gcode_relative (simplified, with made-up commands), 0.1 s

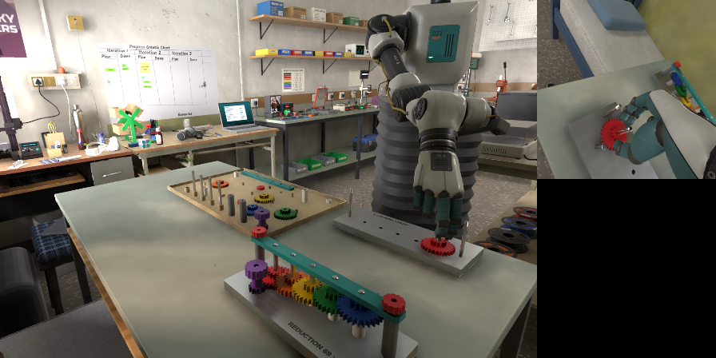R 658 -127 889, -8 3 -100, 99 -14 -8, 33, tips 15 23 124, 24 71 125, 7 71 125, -10 40 66, -21 39 59. Base. Camera 1259 -332 1160, -93 -19 -30, -20 98 -3

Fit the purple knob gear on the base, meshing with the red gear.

G91 G1 X-0.4 Y-0.9 Z8.2 A0.0 B0.0 C0.0 S32.2
